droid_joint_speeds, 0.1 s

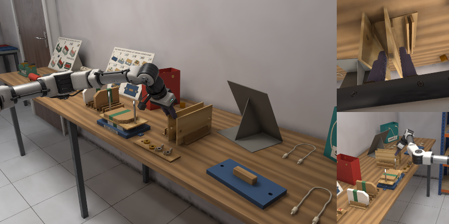R joints 4 90 81 78 -59 -86 -66, 793 -441 122, 50 -14 -85, 26 96 0, 25. Torso joints 554. Base. Camera -130 -950 550, 81 46 -37, 49 -87 -1

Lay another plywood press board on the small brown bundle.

[0.00, 0.00, 0.00, 0.01, 0.00, 0.00, -0.01, 0.77, -0.003, 0.000, 0.000, 0.00]
